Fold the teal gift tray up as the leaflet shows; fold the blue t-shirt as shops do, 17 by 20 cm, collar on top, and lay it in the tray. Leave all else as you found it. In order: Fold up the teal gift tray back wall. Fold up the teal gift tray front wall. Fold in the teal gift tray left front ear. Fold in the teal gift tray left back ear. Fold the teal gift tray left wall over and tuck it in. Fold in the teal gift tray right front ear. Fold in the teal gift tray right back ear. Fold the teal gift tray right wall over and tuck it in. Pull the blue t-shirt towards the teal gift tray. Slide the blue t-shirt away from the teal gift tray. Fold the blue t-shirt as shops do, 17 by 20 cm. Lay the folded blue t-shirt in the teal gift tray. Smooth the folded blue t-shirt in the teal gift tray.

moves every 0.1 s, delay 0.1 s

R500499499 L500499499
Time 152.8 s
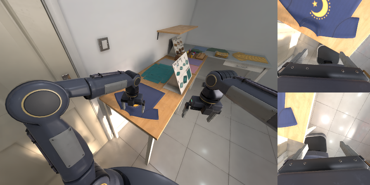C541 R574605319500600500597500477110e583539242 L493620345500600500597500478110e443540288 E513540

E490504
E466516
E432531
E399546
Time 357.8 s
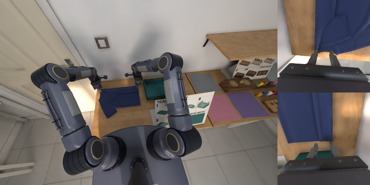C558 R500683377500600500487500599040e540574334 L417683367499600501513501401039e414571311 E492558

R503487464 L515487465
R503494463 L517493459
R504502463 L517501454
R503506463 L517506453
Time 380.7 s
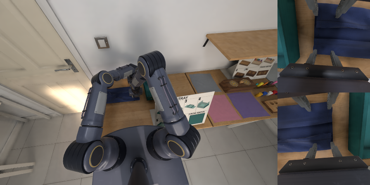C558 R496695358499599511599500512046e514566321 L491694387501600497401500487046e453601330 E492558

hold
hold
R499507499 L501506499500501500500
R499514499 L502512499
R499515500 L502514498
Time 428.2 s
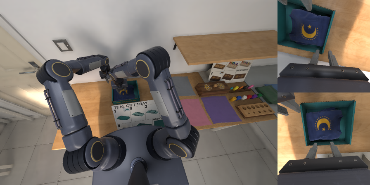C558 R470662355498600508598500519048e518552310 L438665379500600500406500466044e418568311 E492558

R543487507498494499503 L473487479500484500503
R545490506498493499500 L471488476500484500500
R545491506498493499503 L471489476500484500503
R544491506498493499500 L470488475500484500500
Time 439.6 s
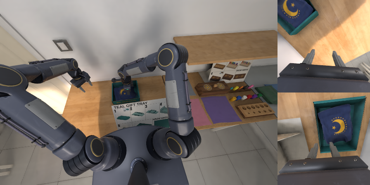C558 R480668351500600500487500599039e532558322 L404651353500600500446500416060e406551286 E492558

R491523476
R491524478
R493523485
R494522492
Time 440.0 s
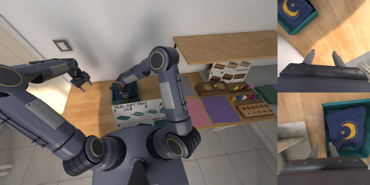C558 R476678343500600500487501599034e524562322 L404651353500600500446500416060e406551287 E492558

R494522497
R493521499
R495517500
R498514500
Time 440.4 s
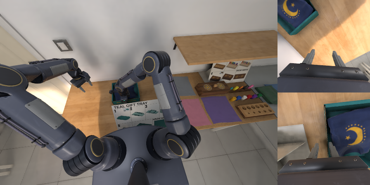C558 R473687342500600499487501599034e519568325 L404651353500600500446500416060e406551287 E492558

R499513499
R499512499
R499512499
R500512499
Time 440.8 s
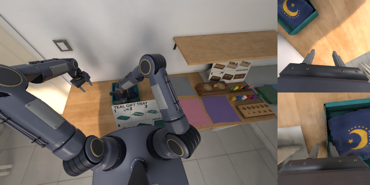C558 R472693342500600499487501599034e516572326 L404651353500600500446500416060e406551287 E492558

R500512499
R500513499
R500512500
R500511499
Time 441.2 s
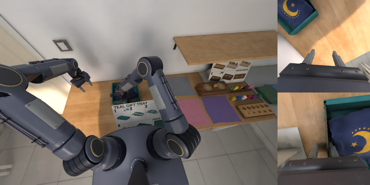C558 R472699342500600499487501599034e514576327 L404651353500600500446500416060e406551287 E492558

R497507499
R493503498
R491499499
R491499500
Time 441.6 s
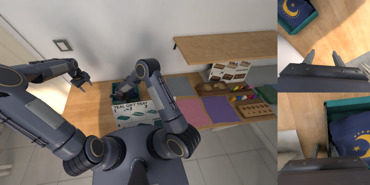C558 R469700342500600500487500599034e512578327 L404651353500600500446500416060e406551287 E492558

R492500500
R492500499
R491499499
R491499499
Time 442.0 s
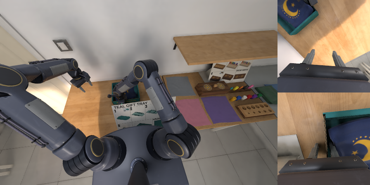C558 R465701342500600499487501599034e510579327 L404651353500600500446500416060e406551287 E492558

R492499500
R493500500
R492500501
R492499501
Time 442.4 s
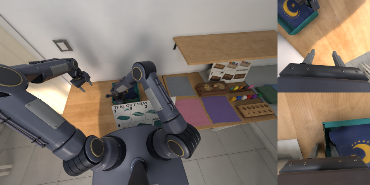C558 R461701343500600499487501599034e508581326 L404651353500600500446500416060e406551287 E492558

R493498501
R494498501
R493499501
R492499501
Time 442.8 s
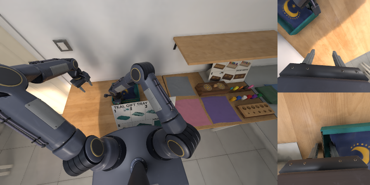C558 R458700344500600500487501599034e506582326 L404651353500600500446500416060e406551287 E492558

R491500500
R491499501
hold
R499499500
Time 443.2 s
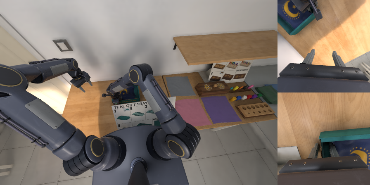C558 R455700344500600499487501599034e505584325 L404651353500600500446500416060e406551287 E492558

hold
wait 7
R501499499501500500503
R501499500
R501500501500500500507
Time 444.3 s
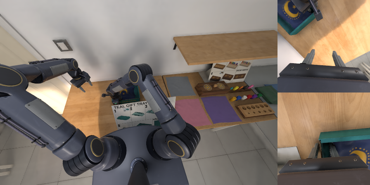C558 R455700344500600500487500599037e504584325 L404651353500600500446500416060e406551287 E492558

hold
R501500500500500501503
R501499500
R502499500500500500504
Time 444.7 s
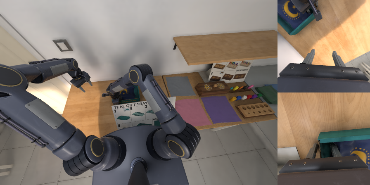C558 R455701345500600500487500599048e505584326 L404651353500600500446500416060e406551287 E492558

R501499500
R501500500
R503500496
R506499493
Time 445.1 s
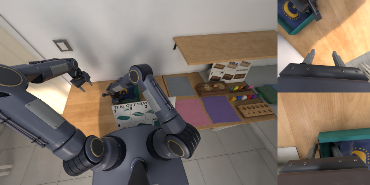C558 R455701344500600500487500599048e505584326 L404651353500600500446500416060e406551286 E492558

R508498490
R508498490
R508498490
R509499491
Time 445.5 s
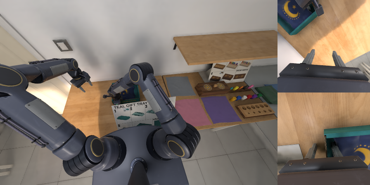C558 R458700341500600500487500599048e505581325 L404651353500600500446500416060e406551287 E492558

R514499494e508496503
R518499498
R520499501
R520500501
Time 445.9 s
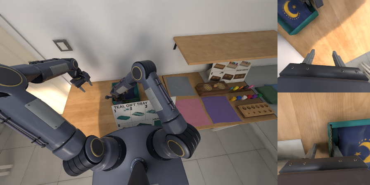C558 R464700339500600500487500599048e509578326 L404651353500600500446500416060e406551286 E492558

R519499501
R518499500
R512499502
R506500504
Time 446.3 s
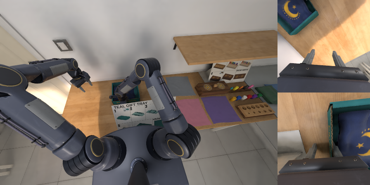C558 R471700341500600500487500599048e513576327 L404651353500600500446500416060e406551286 E492558

R502501506
R501501506
R500500506
R500499505
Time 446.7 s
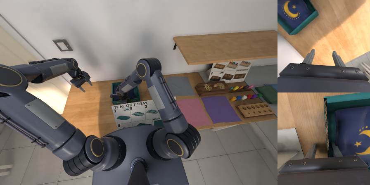C558 R471701343500600500487500599048e514578328 L404651353500600500446500416060e406551286 E492558

R500499505
R501499505
R501499503
hold
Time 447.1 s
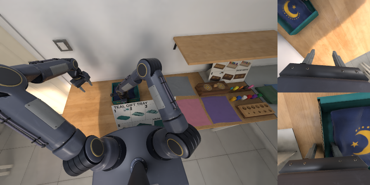C558 R471700345500600500487500599048e514578329 L404651353500600500446500416060e406551286 E492558

hold
R506500496
R511500492
R512500490
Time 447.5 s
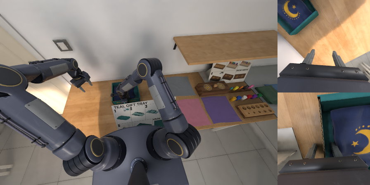C558 R473701344500600500487500599048e515577328 L404651353500600500446500416060e406551286 E492558

R511499491
R511499494
R511499498
R511499500
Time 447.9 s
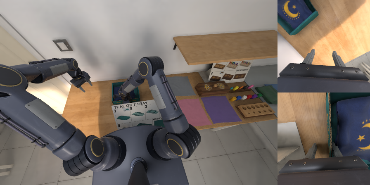C558 R477701341500600500487500599048e516575328 L404651353500600500446500416060e406551287 E492558

R511499500
R511499500
R511499501
R507499503
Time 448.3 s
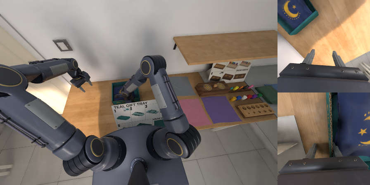C558 R481700342500600500487500599048e519574328 L404651353500600500446500416060e406551286 E492558

R503499504
R500500504
R500500504
R500499505
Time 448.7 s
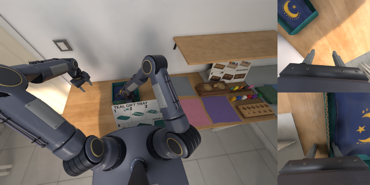C558 R482700344500600500487500599048e520575329 L404651353500600500446500416060e406551286 E492558

R501499505
R500499504
R500500504
R500500505
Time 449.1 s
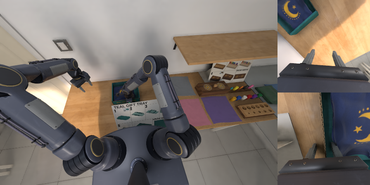C558 R482700346500600500487500599048e521575330 L404651353500600500446500416060e406551286 E492558

R501500505
hold
hold
hold
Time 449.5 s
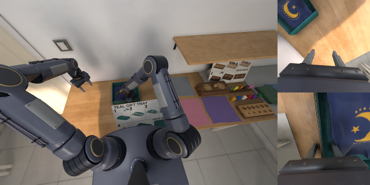C558 R482701347500600500487500599048e521576330 L404651353500600500446500416060e406551286 E492558

R501499496
R501499493
R501499492
R502499492
